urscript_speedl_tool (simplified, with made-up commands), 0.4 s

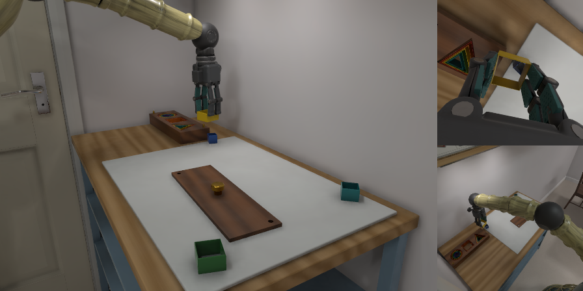R -41 241 1094, 1 100 0, 69 -1 -73, 52. Base. Camera 358, -1 32 95, 100 2 0

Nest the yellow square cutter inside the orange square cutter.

speedl(in_tool([0.006, -0.225, -0.001, 0.00, 0.00, 0.31]), a=5)
rq_move(147)
set_base([0.000, 0.000, 0.000])
